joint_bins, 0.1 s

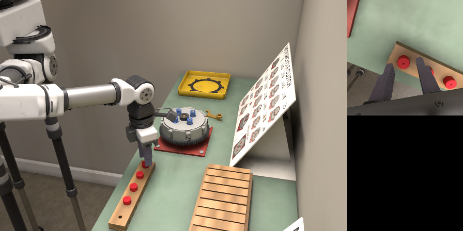R joints 77 102 -96 130 -85 78 12, 601 -84 58, 0 0 -100, 63 -78 0, 36. Torso joints 643. Base. Camera 895 -813 685, -23 82 -53, 97 25 -3

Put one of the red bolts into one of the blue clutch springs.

128 127 126 128 126 127 129 82 128 128 128 128
